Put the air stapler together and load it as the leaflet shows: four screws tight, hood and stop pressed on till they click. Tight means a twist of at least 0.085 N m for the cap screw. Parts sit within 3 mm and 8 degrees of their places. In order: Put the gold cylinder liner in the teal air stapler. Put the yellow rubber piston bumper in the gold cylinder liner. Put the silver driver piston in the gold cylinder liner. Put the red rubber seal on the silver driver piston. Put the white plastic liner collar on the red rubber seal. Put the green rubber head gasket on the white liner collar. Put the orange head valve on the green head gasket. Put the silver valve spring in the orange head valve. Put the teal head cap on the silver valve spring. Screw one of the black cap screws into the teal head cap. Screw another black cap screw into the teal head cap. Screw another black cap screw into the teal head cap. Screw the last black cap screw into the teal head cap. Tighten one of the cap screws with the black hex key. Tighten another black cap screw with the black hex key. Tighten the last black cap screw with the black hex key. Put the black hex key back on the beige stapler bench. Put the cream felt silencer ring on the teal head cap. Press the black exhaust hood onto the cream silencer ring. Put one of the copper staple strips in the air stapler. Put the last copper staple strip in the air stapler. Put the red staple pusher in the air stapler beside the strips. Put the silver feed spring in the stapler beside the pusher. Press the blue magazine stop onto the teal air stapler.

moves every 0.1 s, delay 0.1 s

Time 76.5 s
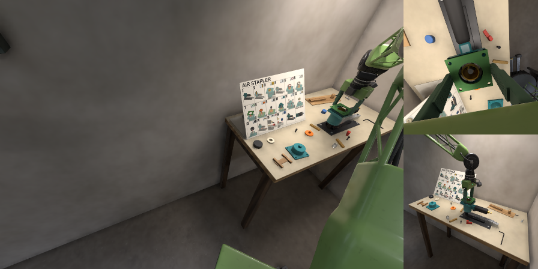C545 R685641435500600500539500408081e628526348 E523545

hold
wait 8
R500501500
R500502500
R500503500
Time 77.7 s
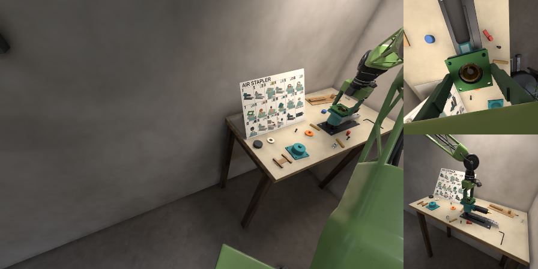C545 R685641435500600500539500408081e628526348 E523545

R500504500
R500504500
R500503500
hold
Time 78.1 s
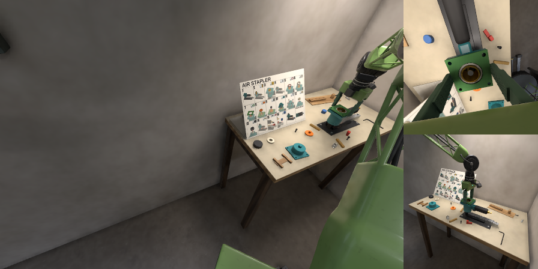C545 R685643435500600500539500408081e629526349 E523545

hold
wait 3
R500500500500500500514
R500500500500500500507
hold
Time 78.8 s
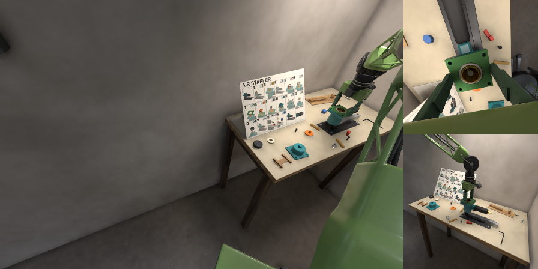C545 R685643435500600500539500408085e629526349 E523545

hold
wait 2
R499496500
R496491499
R484488494
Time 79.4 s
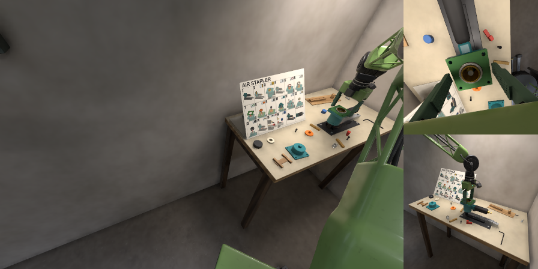C545 R685642435500600500539500408088e629526349 E523545

R472491490500500500460
R461503486500500500460
R456518484500501500460
R456532485500501500460
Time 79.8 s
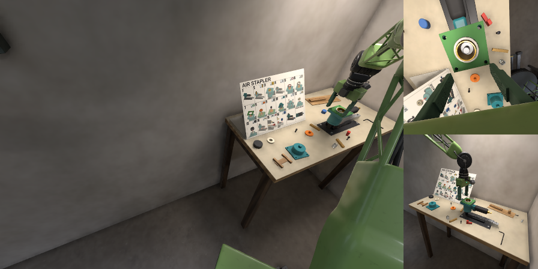C545 R672641430500600500539500408073e622519345 E523545

R459539486500500500462
R465543487
R469539489499500501500
R479529493
